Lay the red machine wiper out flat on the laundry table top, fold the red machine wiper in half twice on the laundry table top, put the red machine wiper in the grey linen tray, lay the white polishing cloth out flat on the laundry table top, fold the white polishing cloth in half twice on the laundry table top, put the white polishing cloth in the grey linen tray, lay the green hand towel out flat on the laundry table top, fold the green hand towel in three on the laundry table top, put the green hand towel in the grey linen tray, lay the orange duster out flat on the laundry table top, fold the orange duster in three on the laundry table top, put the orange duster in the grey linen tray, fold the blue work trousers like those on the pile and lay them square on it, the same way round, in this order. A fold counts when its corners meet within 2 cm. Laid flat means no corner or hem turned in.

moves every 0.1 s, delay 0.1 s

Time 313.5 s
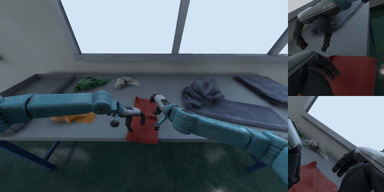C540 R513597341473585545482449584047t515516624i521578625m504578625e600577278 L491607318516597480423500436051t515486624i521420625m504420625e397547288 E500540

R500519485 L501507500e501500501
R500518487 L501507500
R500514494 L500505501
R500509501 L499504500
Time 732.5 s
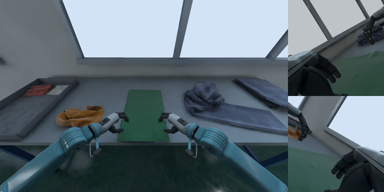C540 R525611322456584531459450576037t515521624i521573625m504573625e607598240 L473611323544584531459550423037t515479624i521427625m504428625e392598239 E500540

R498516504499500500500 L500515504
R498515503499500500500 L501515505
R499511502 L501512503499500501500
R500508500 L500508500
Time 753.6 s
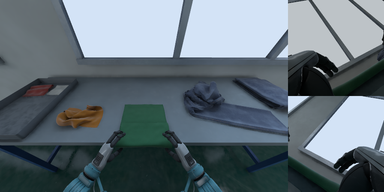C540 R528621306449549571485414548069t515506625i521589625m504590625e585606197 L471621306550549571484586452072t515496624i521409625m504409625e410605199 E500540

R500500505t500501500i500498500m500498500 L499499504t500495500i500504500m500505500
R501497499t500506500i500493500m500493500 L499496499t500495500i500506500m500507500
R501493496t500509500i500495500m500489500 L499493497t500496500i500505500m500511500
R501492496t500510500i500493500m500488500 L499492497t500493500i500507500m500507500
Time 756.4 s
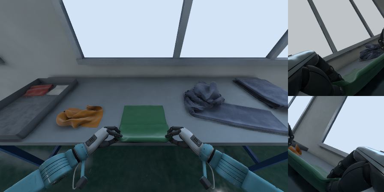C540 R529609306439569540469433567002t516535626i523551626m504553626e619588222 L470609306560569540469567432000t514463625i523449626m505448626e382590220 E500540

R501500500
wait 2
R500500500
L499500500
R500497502497499499500 L499497502497501500500
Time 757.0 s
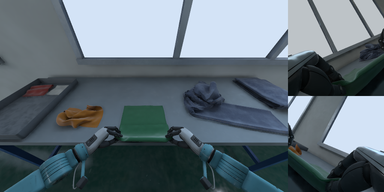C540 R529609306439569540469433568002t516535626i522551626m504553626e619588222 L470609306560569540469566432000t515463625i523449626m507448626e383590219 E500540

R500492507490497499500 L500493507490503501500
R500489510485496498500 L500490510485504502500
R501489512484496498500 L499488512484505503500
R501489511483496498500 L499488511484505502500
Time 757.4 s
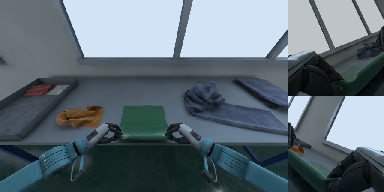C540 R529607308439574530466442574002t516535626i522551626m504552625e624581232 L470607308560574530466558426000t515463625i523449626m507448626e378585228 E500540

R501489512483496497500 L498488511483504502500
R502489512483496497500 L498489512483504502500
R502488511483496498500 L499489512483504503500
R502488512484497498500e499477526 L499489512484503502500
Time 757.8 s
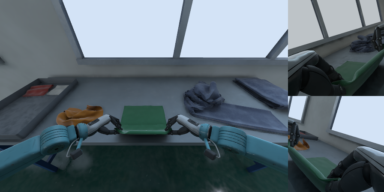C540 R529602312441581505459465584002t515535626i522551626m504552625e627565250 L470602313559581505459535416000t515463625i523449626m507448626e374573246 E500540

R501489514485500498500 L498490513485500502500e504492523
R501490515486502498500 L498490515486498502500
R500490515487503498500 L499490515487497502500
R501490515487503498500 L500490515487497502500
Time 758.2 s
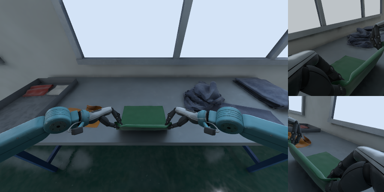C540 R529598317443581490458482589002t516535626i522551626m504552625e626562257 L469598317557582490458518411000t515464626i523449626m507448626e376571254 E500540

R501490515486503498500 L499490515486497502500
R501491515487504499500 L500491516486496501500
R501493516488506500500 L500494516487494500500
R502495516488507500500 L500495515488493500500
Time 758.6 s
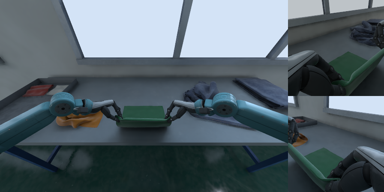C540 R529594323443579476464502593001t515535626i522550626m504552625e621561266 L469594323556579476464497407000t514464626i523449626m507448626e382571264 E500540

R501496516488508500500 L500496515489492500500
R501496516488508500500 L500496516489492500500
R501496516488508500500 L499496517488492500500
R500498517488508500500 L499498517488492499500
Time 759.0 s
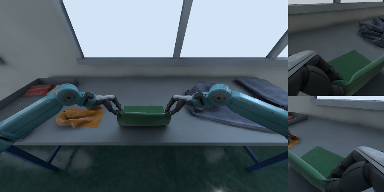C540 R529592329440574469474519595001t515535626i522550625m504552625e617560272 L470592330560574469475481405000t514464626i523449626m507448626e386570271 E500540

R500502518489508500500 L498502517489492499500
R500504518490508501500 L498504517490492500500
R500505518490509501500 L499505518490491500500
R500505518490509501500 L499505519490491499500
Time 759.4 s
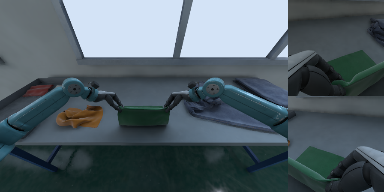C540 R529592336436569465484532593001t515535626i522550625m504552625e614560276 L469592336564569465484468407000t514464625i523449626m507448626e390570274 E500540

R500505518490509500500t504536484 L499505518490491499500
R499508520489510501500 L498508518489490499500
R500514521489511502500e486501512 L499513520489489498500
R500518523489512503500 L499517523489488497500
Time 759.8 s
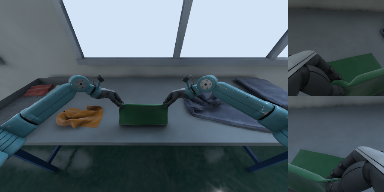C540 R529595345429561464497548588001t514535626i522550625m504552625e606561282 L469595345570561464498452412000t513463625i523449626m507447626e396570280 E500540

R501519524488513503500 L499519524489487497500
R501519522489512503500 L498519521489488497500
R500519518491509502500 L498519517491491498500
R500519515492507502500 L498519515492493498500
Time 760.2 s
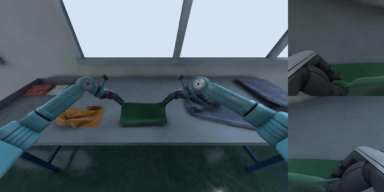C540 R529602353422553467508561579001t514535626i522550625m504552625e601563286 L469602353578553467508439421000t513463625i523450626m507447626e401571283 E500540

R501518514492507502500 L499520515492493498500
R501516513493507502500 L500518514493493498500t506466485
R501513510495505501500 L500513511495495498500
R500511507497504501500 L499510508497496499500
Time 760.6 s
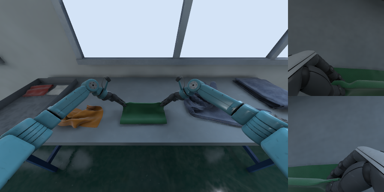C540 R529609360417547469513570570001t514535626i522550625m504552625e594566289 L468610359583547469513430430000t513463625i523450626m507447626e408573287 E500540

R500511507497503501500 L499510507497496499500
R501509506498503501500 L500508505
L500504503
hold
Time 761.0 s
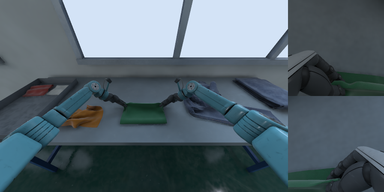C540 R528613363415544471515573566001t514535626i522549625m504552625e589567291 L469614362585544471515427434000t512463625i523450626m507447626e412573289 E500540

R500500500500500500500
L499500500
R500500500
hold
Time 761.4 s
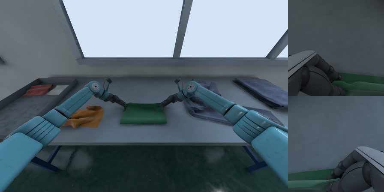C540 R528614363415544471515573566001t514535626i522549625m504552625e589567291 L468614363585544471516427434000t512463625i523450626m507447626e412573289 E500540

R501500500
R501502501499501500500 L499502503498499499500
R500504502498501500500 L499503506497498499500
R500505503498501501500 L499504508496497499500
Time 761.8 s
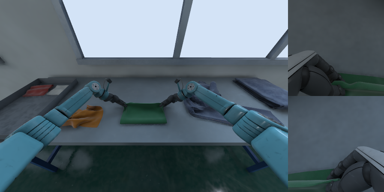C540 R529614363415543471516574566001t514535626i522549625m504552625e589567291 L468614363586543471516426435000t512463625i523450626m507447626e413573289 E500540

R501504503498501501500 L499504507497497499500
L499502504
hold
hold
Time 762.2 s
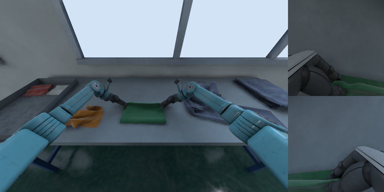C540 R528615364414542471516575564001t514535626i522549625m504552625e587568292 L468615366587541472517423438000t512463625i523450626m507447626e417571291 E500540

R501498499i497482491 L500498499t506467485
R501496498t504529489i498487494m501493497 L501497499t505473489i497515493m498510495
R501495497t502512495i499502499m500502499 L501496498t504490496i498499499m497501498
R501496497t501506498i499504500m500502500 L500496499t504496499i500498499m498500499
R500496496t500499498i496509500m500507500 L501496499t505503499i502490500m499494500
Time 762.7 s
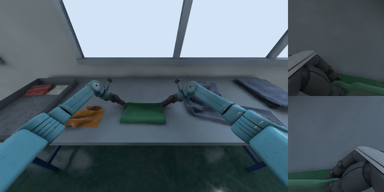C540 R529614363414542471516575564002t515535626i525551625m504553625e588567291 L469614365587542472517424438001t511463625i519448626m505447625e416571291 E500540

R501497496t500501499i497504499m500504501 L500496499t505500499i501497499m499497500
R505497498501500500500t500495499i497509499m500509501 L496497500501500500500t504505499i500493499m499491500
R510499501503501500500t500496499i499504499m500504500 L491498502503500500500t501503500i500498499m500496500
R512499502504501500500t500492500i501506500m500507500 L488500503505500500500t500507500i500493500m500493500
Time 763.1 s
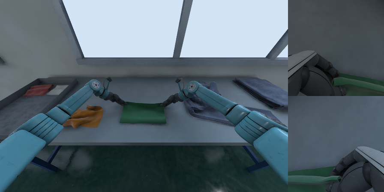C540 R530613362414542472516575564010t515535624i520560625m504560625e591567290 L468613365587542473517424437010t516465624i521440625m504441625e415571291 E500540

R513500502504501500500t500496501i501502501m500502500 L487500503505500500500t499504500i500497500m501498500
R512499503504501500500t500493501i501506501m500506500 L487500502505499500500t499507500i500494500m500494500
R513499503505501500500t500496500 L488500501505500500500e489500494
R512497501506498499500 L488499500507502501500
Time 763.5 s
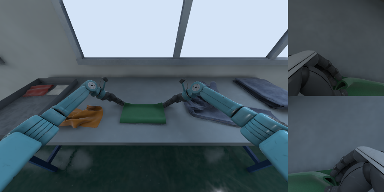C540 R536613363414544476517570569025t515527625i521567626m504567625e595568287 L462613366587544477517429432025t516473624i521433625m504433625e410572288 E500540

R511494499508495498500 L488495500508505502500
R511493498509494497500 L488494498508506504500
R510493497509494496500t500499500i500501500m500501500e512494495 L490492497509507504500t500501500i500499500m500499500
R506491493510491494500 L494491492510509505500
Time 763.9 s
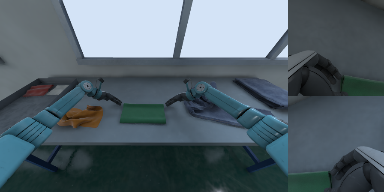C540 R541611363417550476515561578029t515525624i521569626m504569625e600567285 L457611366583550476515438423029t515475624i521431625m504431625e405572286 E500540

R502488489511489493500t500498500i500501500m500501500 L499488488511511507500t500502500i500498500m500498500
R500487486511488492500m500501500 L501487486511511508500
R500487485511488492500t500498500i500502500m500502500 L501486486511512508500t500502500i500498500m500498500
R500487485511488492500 L501486486511512508500
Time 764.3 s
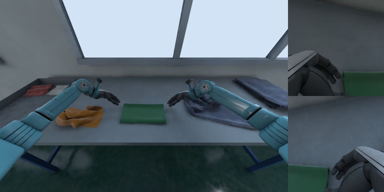C540 R542607358427563473508547588032t515524624i521570626m504570625e606564282 L456607361574562473508453412032t515477624i522429625m504429625e399571282 E500540

R499487485511488492500t500498500i500502500m500502500 L501486486511512508500t500502500i500498500m500498500
R499487486511488492500 L501487486512512508500
R499489487511489493500 L500488486511511507500
R499493491507493495500 L500492491506507504500
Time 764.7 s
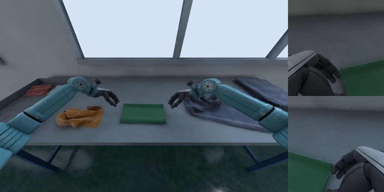C540 R542602353438574473498533594036t515522624i521572626m504573625e610562279 L456602356562574473498467406036t515478624i522427625m504427625e395570280 E500540

L500497497502503502500
L500499500500501500500
hold
L500500500
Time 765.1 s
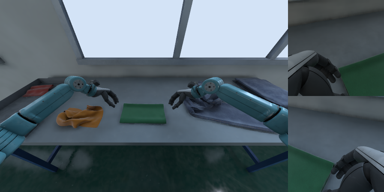C540 R542601350443578474494527596036t515522624i521573626m504573625e611561278 L456600353557578473493472404037t515479624i522427625m504427625e393569279 E500540

R495500500500502498500t501496500i500503500m500503500 L498500497503501501500t500502501i500499501m500499500
R485501500501507494500 L495500493508504502500
R476501500503510490500t500495500i500504500m500504500 L491499489511506504500t500502500i500498500m500498500
R472501501504512489500t500496500i500504500m500504500 L490500487512506504500
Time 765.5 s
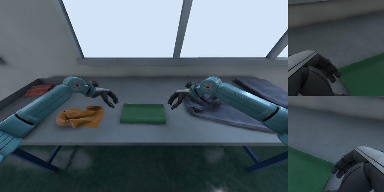C540 R538601351446581478501527596042t515518624i521575626m504575625e609560281 L454600352555581477490479403039t515481625i522426626m504426625e389569275 E500540

R472501502503512489500t500496500i500504500m500504500e480494519 L490499487513507504500t500502500i500498500m500498500
R472501502503512489500t500495500i500505500m500505500 L489499487513507504500e482496481
R472500502504512489500 L489499488512507504500t500503500i500498500m500497500
R472500501504512489500t500494500i500506500m500506500 L489499487512506503500
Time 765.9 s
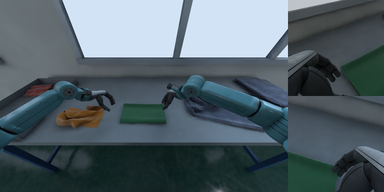C540 R528602352456589489519521596051t515514624i521580626m504580625e602558287 L450600347548587487483495402043t515482625i522424626m504424625e384569269 E500540

R474503501502512489500t500496500i500504500m500503500 L490500486512506502500i499498500
R476506500500512490500t500494500i500505500m500505500 L491500484512505501500
R477508499499513490500t500496500 L492501483511504499500t500501500
R478509498498513490500t500495500i500505500m500505500 L493501482511504499500i500499500
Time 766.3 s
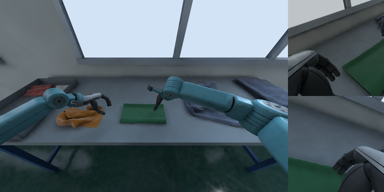C540 R517604352471596499541513590064t515507624i521586626m504586625e584558296 L445600341544590500474513404047t515484624i521422626m504422626e375566256 E500540

R478509499498512490500t500496500m500504500 L494502482512504499500t500501500m500499500
R478510498498512491500t500495500i500505500m500505500 L494502483512504499500
R477509498499512491500t500496500i500504500m500504500 L493501483511504498500t501501500i500499500m500498500
R478509498499513490500t500495500i500505500m500505500 L493501484511504498500
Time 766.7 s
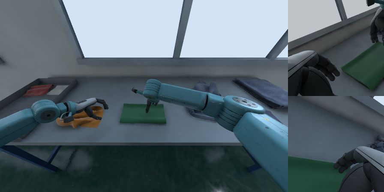C540 R508608352484599501558509581075t515502624i521592626m504592625e565558300 L443601334546588513469530410049t515485624i521421626m504421626e370562246 E500540

R478509499499513490500t500495500i500504500m500504500e449496500 L493502484511504499500t500502500i500499500
R478509499498512491500t500495500i500504500m500505500 L494503484511504499500
R482512499499509493500 L495502487509503499500t500501500
R491519499
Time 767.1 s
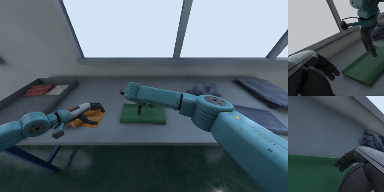C540 R500611351496600500571503570085t515496624i522597626m504597625e549558299 L440601328548584523465543417051t515486624i521420626m504420626e367557240 E500540

R498519500500501499500
R500512501
R500505501
R500504500
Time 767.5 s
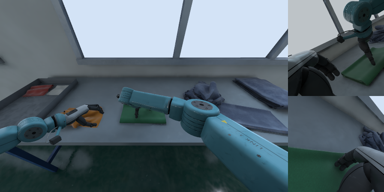C540 R498617351500600499574501567088t515495624i521598626m504599625e542560297 L440601327549583526464546419052t515487624i521420626m504420626e366556238 E500540

R501504500500496500500
R501503500500489500500t501500500i499501499
R500502499500483500500m501500500
R500501499500480500500
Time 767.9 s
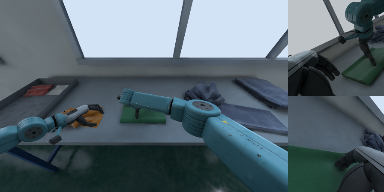C540 R498618351500600500569500572089t515495624i521598626m504598625e544561298 L440601327549583526464546419052t515487624i521420626m504420626e367556239 E500540

R500501499500480501500
R500501499499480501500t499501500i501499500e522496504
R500501500499480500500
R500501500500480500500
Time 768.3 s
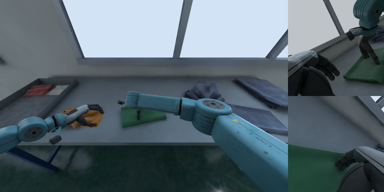C540 R498618351500600500547500588089t516495624i521599625m504598625e553560299 L440601327549583526464546419052t515487624i521420626m504420626e367556239 E500540

R500502499500481500500i500500501
R501502499499481501500
R500501499499480501500i500499501
R500501499500480500500t498500500
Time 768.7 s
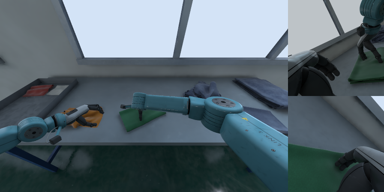C540 R498618351500600500518500598088t516496624i521599626m504598625e563559300 L440601327549583526464546419052t515487624i521420626m504420626e367556239 E500540

R500502499500480500500e517496500
R500502500499480500500e517495500
R501502500499480500500i500499500e516496499
R500501499500480501500
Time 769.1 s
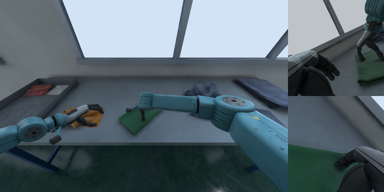C540 R498618351500600500493500600088t515495624i521599626m504598625e568558300 L440601327549583526464546419052t515487624i521420626m504420626e367556239 E500540

R500501498500480501500t499500500
R500502499499480500500i500500499 L500501500
R500501500499485500500
R501501500500492500500
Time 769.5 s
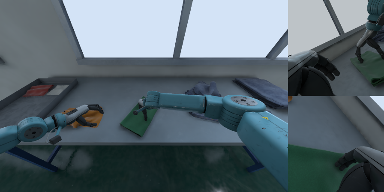C540 R498618350500600500463500593088t515495624i521598625m504598625e574557299 L440601327549583526464546419052t515487624i521420626m504420626e367556239 E500540

Ri501500500
Rm500501500
hold
R500502499499499500500t500500501
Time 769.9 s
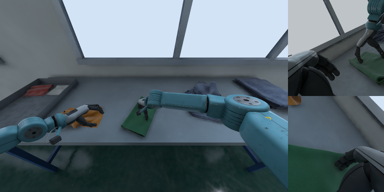C540 R498618350500600500459499591089t515495624i522599625m504599625e575557299 L440601327549583526464546419052t515487624i521420626m504420626e367556239 E500540

R500502499499492500500
R500502499500485500500i500499501
R501502498500481500500
R501502498500480500500i500495501m500499500e507494500
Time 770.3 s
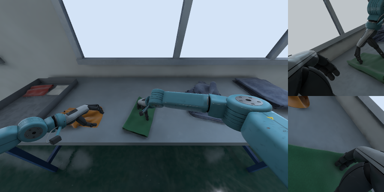C540 R498618350500600500447500585089t515495625i522599625m504599625e576557299 L440601327549583526464546419052t515487624i521420626m504420626e367556239 E500540

R501502498500480500500t500505501i499493501m500497500
R501502498499481500500t500509502i499491501m500496501
R502502498499481500500
R501502498500480500500t500505501i500496500
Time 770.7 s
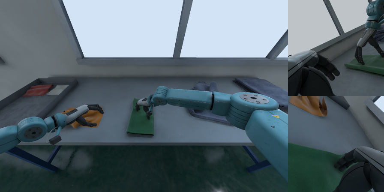C540 R498618349500600500426500567080t516499626i521592626m504595625e578554299 L440601327549583526464546419052t515487624i521420626m504420626e367556239 E500540

R501502498500480500500t499501500i500499500
R500502498500480500500t499498500m500501500
R500503498500480500500t499497499i501501500
R500502498500480500500t499496499i501501500m500502500
